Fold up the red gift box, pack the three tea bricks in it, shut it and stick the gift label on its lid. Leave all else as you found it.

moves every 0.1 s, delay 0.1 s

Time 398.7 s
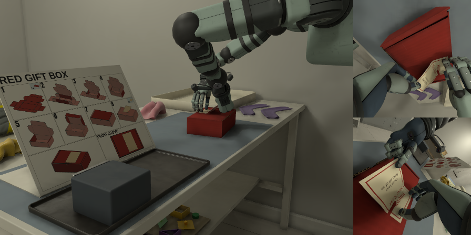C514 R529570569498600499449499414040t513512604i518565605m504565604r489566602e597486571 L545562555511513599463408516000t515466605i515457606m505463556r492465549e510497456

Lt499495498i500504499
Rt499502500 Lt499498500i500501500
Lt500501500i500499500
Ri500501500m499503502
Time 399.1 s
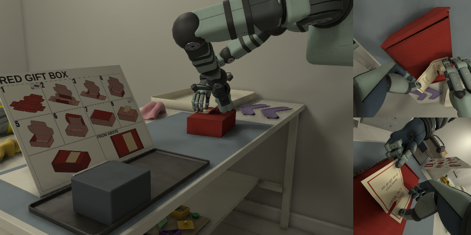C514 R529570569498600499449499414040t513512604i518565605m504564604r489566602e597487571 L545562555511513599463409516000t515466605i514457606m505463556r492465549e510498456

Li500499500
Rt499503500m498503502 Lt499501500
Ri500501501 Lt499503500i500495501
Rm498504503 Lt498506499i499490500m500500502r500500502
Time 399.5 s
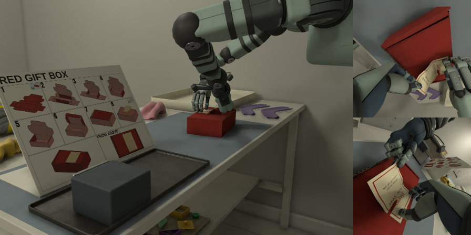C514 R529570569498600500449499414040t513512604i518565605m504565604r489566602e597487571 L545562555511513599463409516000t516468606i515457605m505463556r492465549e510498456

Rt499503500 Lt496506498i498488498m500501504r500501504
Lt497503499i498490497m500500505r500501504
Lt498500500i498492498m500500502r500501504
Rt499503500i500501500 Lm500500502
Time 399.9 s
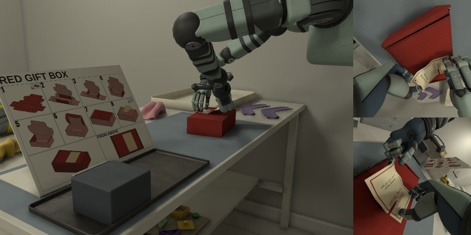C514 R529570570498600499449498414040t513513604i517565606m503565605r489566602e598487571 L546562555511513599463409516007t513474604i513446604m505463559r492466553e510498456

Lt500498500i499499500
Rm499504502 Li499502501
Li499504501m500500501
Li500505501
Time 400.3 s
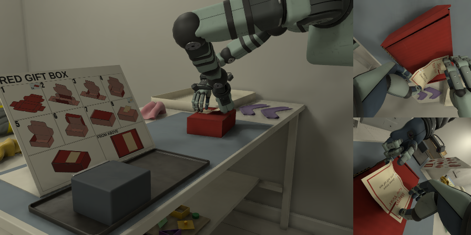C514 R529570570498600499449498414040t513513604i517565606m503565605r489566602e598487571 L546562555512513599463409516007t512472605i512442604m505463561r492466555e510498456

Rt499503500m499505502 Li500505500
Li500504500
Li500503500
Li500503500
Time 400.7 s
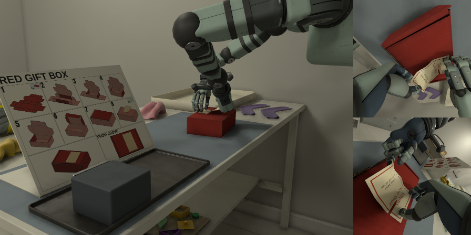C514 R529570570498600499449498414040t513513604i517566606m503565605r489566602e598487571 L546562555511513599463409516004t513472604i513448605m506463562r492466555e510497456

Lt500503500i499499500
Ri501501499 L499500499t500505500i499495500
L499499496i499494500
Ri501500500m499504503 L499498487i499495500
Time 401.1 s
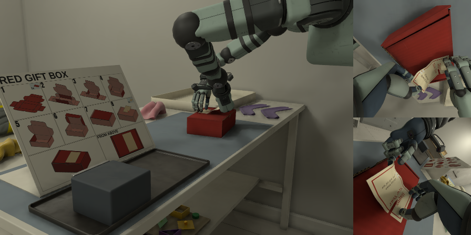C514 R529570570498600499449498414040t513513604i518566605m503566605r489566602e598487571 L546562555511513599463409516006t512474604i513448605m505463562r492466555e510497456

Ri500499500 L499496477i499497500
L499494469
Rm500504502 L500490467t500502500i499502499
Rt495498501i499496501 L502481464t500505500i499499498
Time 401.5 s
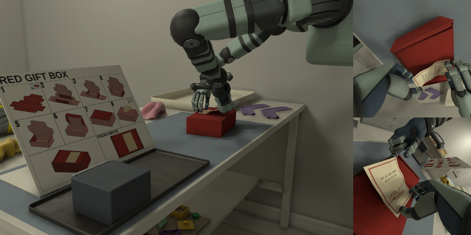C514 R529570569498600499449498414037t516517604i519569605m503565606r489566602e597486571 L544560547511512599463408516013t512477604i513440606m506463562r492466555e509496449

R505514500 L502473463t500508500i500494498
R509514498t496497500i499498500 L501470464t500511500i500490500
R514514496t496496500m501505502 L501474467t500512500i500490501
R520513493t497495500 L502480476t500510500i500492501
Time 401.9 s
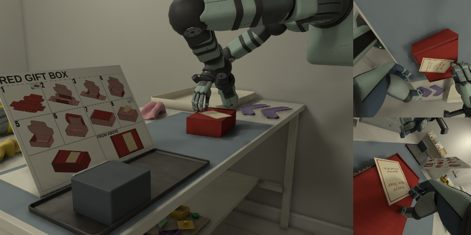C514 R529570569497600500448498415036t513517604i517566606m502565606r489566602e598486572 L545550531511513599463408516022t512484604i512436604m505463562r492466555e508489432

R525513492t498494501 L503487485
R527512491t502494501 L503493493
R526511491t503493501m502504502
R526511491t505493501m503504502
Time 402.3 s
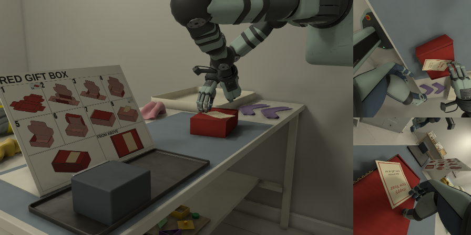C514 R535570567497600500448498415036t507516604i517565605m502566605r489566602e600479574 L545544523511513599463409516036t512494604i512428605m505463562r492466555e510485422

R525511491t506493501i500501501m503503502
R525511491t508492501
R525510491t508493501e505497505
R525510491t506495500i501501500e506497505
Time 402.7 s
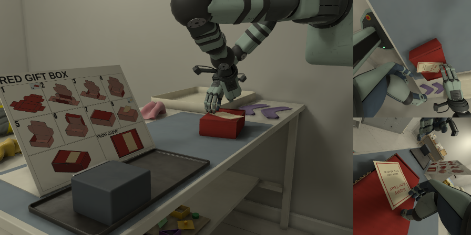C514 R541570564497600500448498415039t509514604i517564605m503566606r489566602e602472576 L545544524511513599463409516036t512494604i512428605m505463562r492466555e510485422

R523510493t505497500i501501500m503502501 L501500501
R517510496t503498500
R511510498t499504500i500498500m501498500
Rt499512499i499494499m500495499
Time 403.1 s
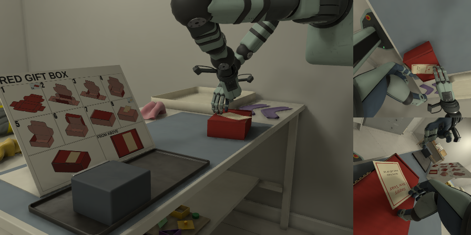C514 R548570561497600499448498415044t515509605i518565606m504567606r489566602e605469578 L545544524511513599463409516036t512494604i512428605m505463562r492466555e510485422

Rt499520496i499489498m500493498
Rt500524496i500488498m500493499
Rt500501500i501502500m500503500
R506509502501500498500t499490502m500505501 L500500501
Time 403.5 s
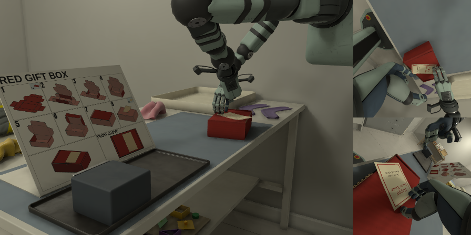C514 R548570560498600499448498415025t513523603i517561604m504561604r489566602e605469578 L545544524511513599463409516036t512494604i512428605m505463562r492466555e510485422

Ri501507502m500507502
Rt499488502i501507502m500506502 L501500502
R505509500t499488502i501507502
Rt499489501m499506502
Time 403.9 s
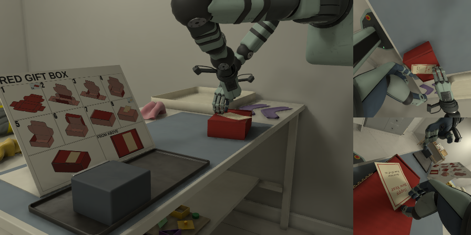C514 R549570561498600499448498415031t513519604i517563605m504563605r489566602e605469578 L545544524512513599463409516036t512494604i512428605m505463562r492466555e510485423

Rt499489500i502508501
Rt499489500 L506503501501500502500t500496500i500503500
Ri502509500 L515507503502499505500t500494500i500507500
Ri502509500 L527513506504497510500i500510500e497521518
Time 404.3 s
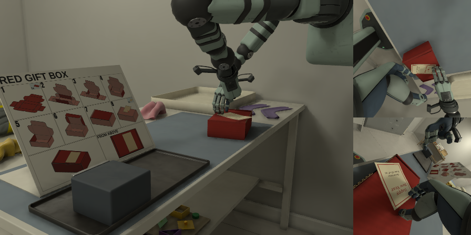C514 R549570561498600499448498415041t512510605i517563605m503565605r489566602e605469578 L546544524511512599464408516035t512493604i512428605m505463562r492466555e510485423

Rt500499500 L538518508506496515500t500495500i500505500e500537529
Rt500501500i501506500 L540519508506495516500i500504500
Rm500505502 L535517507505495514500t500496500
Rt500503500i500504501 L530515506505496512500t500499500
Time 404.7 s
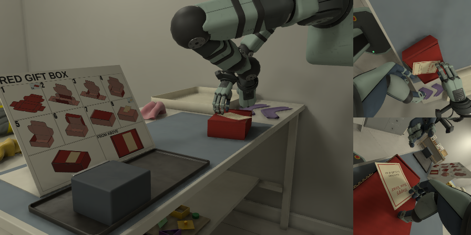C514 R549570561498600499448498414046t512507604i519568605m503565605r489566602e605469578 L560551527504507600481402507025t512487605i512436605m505463562r492466555e510499434

Rt500504500i499501501m500505502 L526517505504497511500t501492499i502509499
Rt500505500 L520522506503497509500t500499500i501500500
Rt501505500i499499500 L514526507502497507500t500499500
Rt501505500i499498500 L507528508i499496500
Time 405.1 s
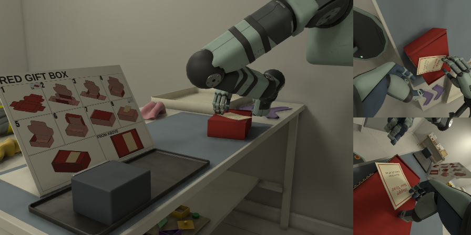C514 R549570561498600499448498414046t512509604i519570606m503566605r489566602e605469578 L571558530499502600496400502017t513482604i513442605m505463562r492466555e520522440

Rt501506500i499497500 L501527508
Ri498496500m501505502 L499522507501500501500e506507503
Rt501507500i498495500 L499516504
Rt501507500i498494500 L500508502
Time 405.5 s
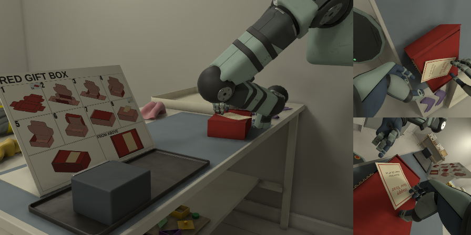C514 R549570561498600499448498414045t512510605i519570606m503566605r489566602e605469578 L572569533497500600500400500020t513483604i513438605m505463562r492466555e526530443

Rt501508499i498494499
Ri499493499 L500500500
Ri499493499
Rt501505500
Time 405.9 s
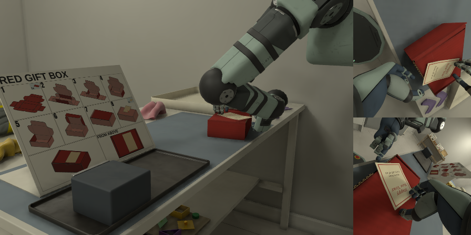C514 R549570561498600499448498414039t513514604i517567605m503565605r489566602e605469578 L572572534498500600501400500020t513483604i512438605m505463562r492466555e527530443

hold
Ri500496500 L499500500
Rt501502500
Rt501501500i501499500
